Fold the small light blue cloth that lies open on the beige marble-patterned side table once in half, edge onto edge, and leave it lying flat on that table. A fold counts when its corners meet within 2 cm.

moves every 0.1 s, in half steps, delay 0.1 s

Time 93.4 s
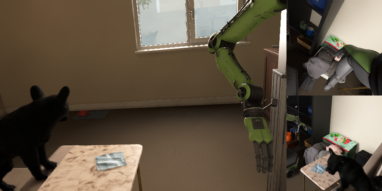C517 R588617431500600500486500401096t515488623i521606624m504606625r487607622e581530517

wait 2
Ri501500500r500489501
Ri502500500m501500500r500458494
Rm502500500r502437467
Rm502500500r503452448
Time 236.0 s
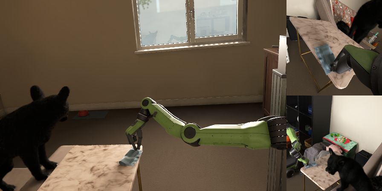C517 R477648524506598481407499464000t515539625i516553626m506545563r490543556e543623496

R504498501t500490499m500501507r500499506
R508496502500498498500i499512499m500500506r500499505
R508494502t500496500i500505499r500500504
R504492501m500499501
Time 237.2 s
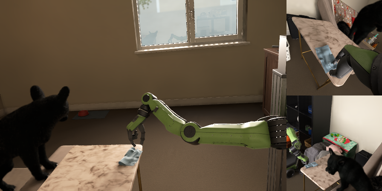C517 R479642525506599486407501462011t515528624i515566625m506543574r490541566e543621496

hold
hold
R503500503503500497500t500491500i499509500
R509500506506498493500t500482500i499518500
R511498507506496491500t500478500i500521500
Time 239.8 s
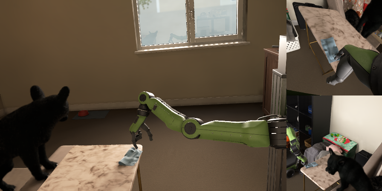C517 R486644529525597496412521458047t515504624i515589625m506543574r490541566e545617500

R504512499
R502510500
R502508500498500500500
hold
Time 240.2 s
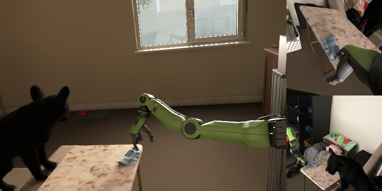C517 R486647528527596495412522457047t515504624i515589625m506543574r490541566e545618501

R502502500
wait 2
R496502501502500500500
R489502502504500501500
R485502503506502501500
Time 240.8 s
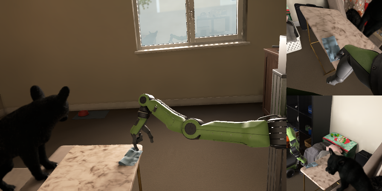C517 R486647529526596494412521457047t515504624i515589625m506543574r490541566e545618501

R485500505507502504500
R485500505507502504500
R485502503505502503500
R487500501506500501500i499502500
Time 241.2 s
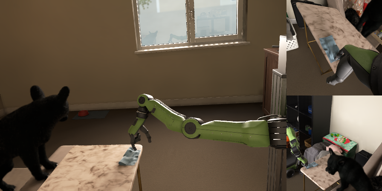C517 R483647529524597498411521459047t515504624i515588625m506543574r490541566e545617501

R487498501506500501500
R491494502506500501500
R496490501i500501500
R500486500
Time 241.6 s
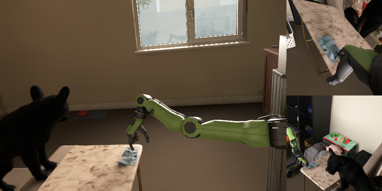C517 R481647530523597502411522460047t515504624i514590625m506543574r490541566e545616500

R500486500502502502500i500499500
R500488500
R502488498502500500500
R502486498
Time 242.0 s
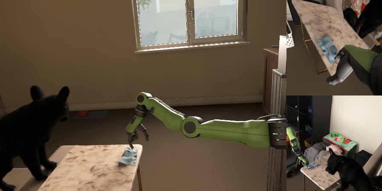C517 R481644530521598503410521461047t515504624i514589625m506543574r490541566e544616500

R502484498502500500500
R503482497
R503480497502500500500
R502486498
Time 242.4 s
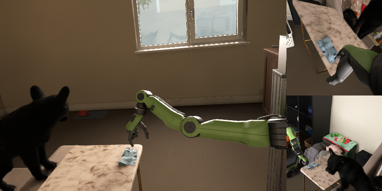C517 R481641530521598504410521461047t515504624i514589625m506543574r490541566e544615499

hold
hold
R489494483497510497500
R479488467495518495500
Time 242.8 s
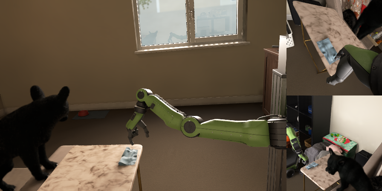C517 R482639529521598505410521462047t515504624i514589625m506543574r490541566e544615499

R474486453495520493500
R472488453495520493500
R473492455497516495500
R478494460497510495500
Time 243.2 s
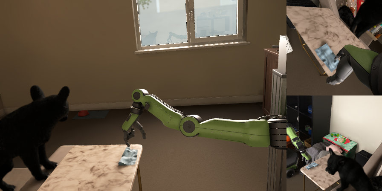C517 R477637521526597498407525473047t515504624i514589625m506543574r490541566e542611495

R483498465498506498500
R486498472498504498500
R490500479
R491500484
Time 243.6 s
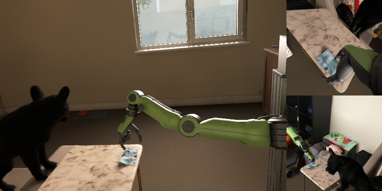C517 R473636513528596496406527479047t515504624i514589625m506543574r490541566e540609492

R493500486
R493500486
R493500486
R493502486
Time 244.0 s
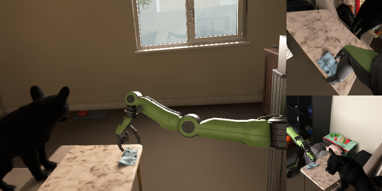C517 R471636510529596495406527479047t515504624i514589625m506543574r490541566e540609490

R494502488
R494500488498500500500
R494500488
R494502488
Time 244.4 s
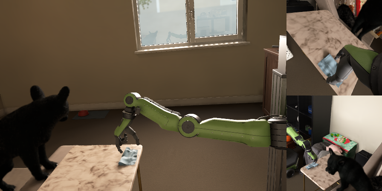C517 R470637507529596495406527479047t515504624i514589625m506543574r490541566e539608489

R494502490
R496502491
R496502489
R496502489
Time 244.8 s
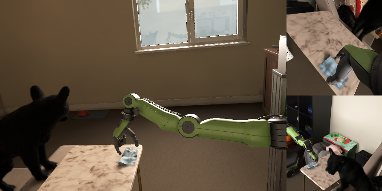C517 R468637505529596494406527478047t515504624i514589625m506543574r490541566e539608488

R496502491
R496502491
R496504491500498500500
R496504489
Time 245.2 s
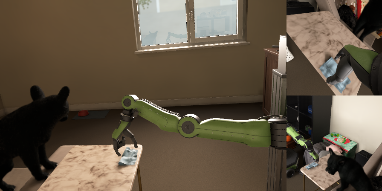C517 R467638503529596494406527478047t515504624i514589625m506543574r490541566e538608487

R498504491
R500504492498500498500
R499506494
R499508496498498500500
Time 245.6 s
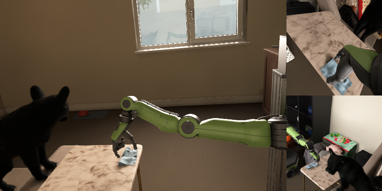C517 R467639501530595494407528477047t515504624i514589625m506543574r490541566e538607486

R501508496498498500500
R500508498
R500508498498500500500
R502508498496500499500
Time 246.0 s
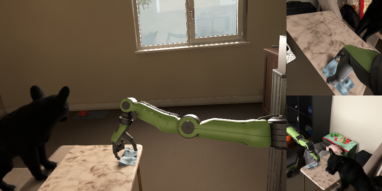C517 R467641500531595493407528476047t515504624i514589625m506543574r490541566e538607486

R502508498
R502508500498498500500
R504508501498498500500
R506508501497498497500
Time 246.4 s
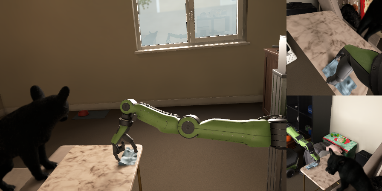C517 R467642500531595492407528475047t515504624i514589625m506543574r490541566e538608486

R506508501
R506506501496498499500
R508504502494498499500
R508504500
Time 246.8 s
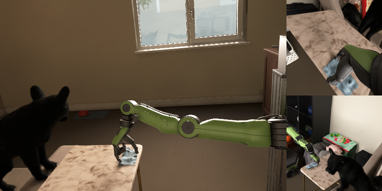C517 R468644500533594490408529473047t515504624i514589625m506543574r490541566e538608487

R508504500497498497500e502502502
R508502500495498497500
R510498502495498497500
R510502502
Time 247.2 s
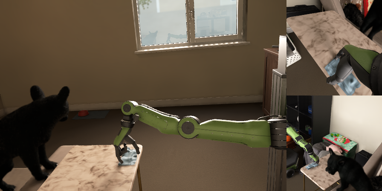C517 R470645500534593487409529471047t515504624i514589625m506543574r490541566e539609488

hold
R502498498498500500500
hold
hold
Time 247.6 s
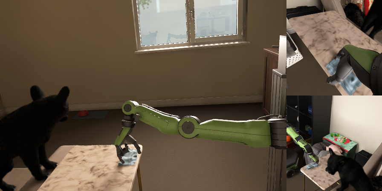C517 R471645500536592486410530470047t515504624i514589625m506543574r490541566e539610488

R500488500504498501500t500496500i500504500
R500476500505498503500t500495500i500505500
R498476502500498508500
R495484503491498512500
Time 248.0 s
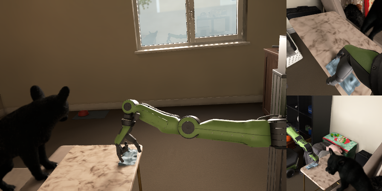C517 R471643500535593487409530470052t515501624i514593625m506543574r490541566e539609488

R492494506486496517500
R490498508483496521500
R488502508482496525500
R486504507482498525500
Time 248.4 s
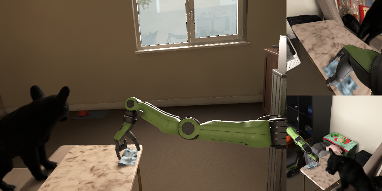C517 R469641501524595480408516465054t515499624i514594625m506543574r490541566e539612488

R488510508481500522500
R491516504481500518500
R491518502487500513500
R494516501492500508500
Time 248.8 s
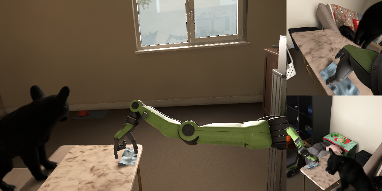C517 R466643502509594467407496464054t515499624i514594625m506543574r490541566e539617488

R498516502495500505500
R500514502495500503500
R500512500
R500510500498500500500
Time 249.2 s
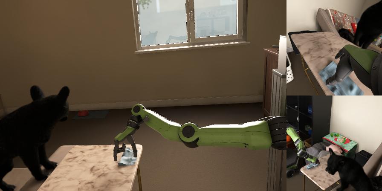C517 R465646502504593462407490464054t515499624i514594625m506543574r490541566e539619488

R500510500
R500510500
hold
hold
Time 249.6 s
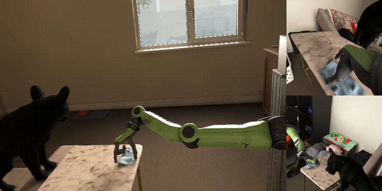C517 R465648502504592462407489464054t515499624i514594625m506543574r490541566e540620489

hold
Ri506491501
Ri506485501
Ri505485501
Ri502487499
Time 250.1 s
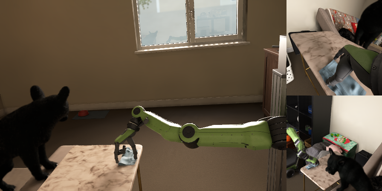C517 R465648502505592462407490464050t515499624i519585626m506543574r490541566e540620489

Ri500491499
Ri500495499
hold
hold
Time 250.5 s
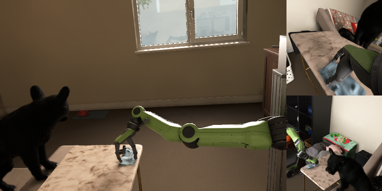C517 R465648502505592462407490464043t515499624i521572625m506543574r490541566e540620489

hold
R500498500
R500492500
R500488500502500500500
R500486500
R500488500502500500500
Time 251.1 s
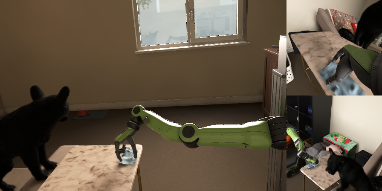C517 R465647502505593463407490464043t515499624i521571625m506543574r490541566e540620488

R500490500502500502500
R500492500
hold
hold
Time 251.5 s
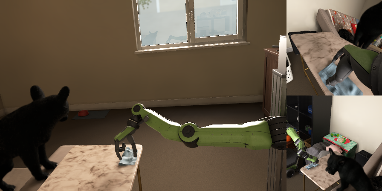C517 R465645502504593463407489464043t515499624i521571625m506543574r490541566e539619488

hold
R500480498504498501500t500502500i495521500
R502462498505498503500t500493500i495529500
R502446498509498506500t500488499i495528498
R502442498508500508500
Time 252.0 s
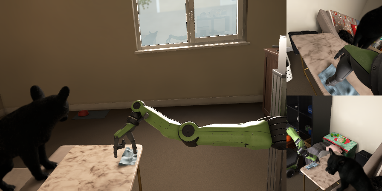C517 R465640502502594466408489463059t515495624i517597626m506543574r490541566e539618487

R505434497510500509500i499505498
R511428496510500509500
R519424496513498507500
R524422495513498507500
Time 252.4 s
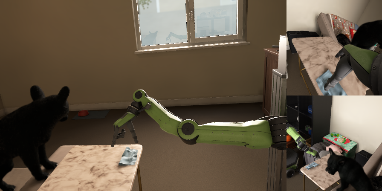C517 R466626502497596473409486461069t515488623i515602625m506543574r490541566e538613484

R530424494511500507500
R532432493511500507500
R524458495
R509484496
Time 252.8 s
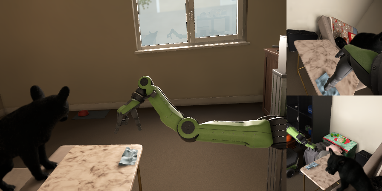C517 R472611501492598482410485460069t515488623i515601625m506543574r490541566e537609481

hold
hold
hold
hold
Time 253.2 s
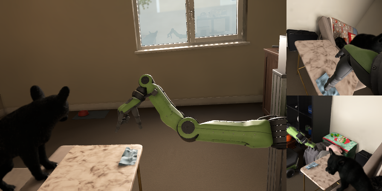C517 R472610501492598482410485460069t515488623i515601625m506543574r490541566e536609480

hold
hold
hold
hold
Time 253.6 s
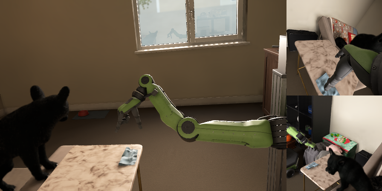C517 R472610500492598482410485460069t515488623i515601625m506543574r490541566e536609480

hold
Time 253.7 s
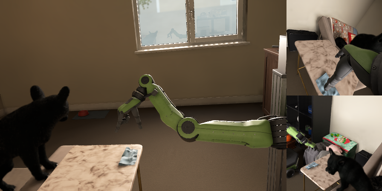C517 R472610500492598482410485460069t515488623i515601625m506543574r490541566e536609480

hold
hold
hold
hold
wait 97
done
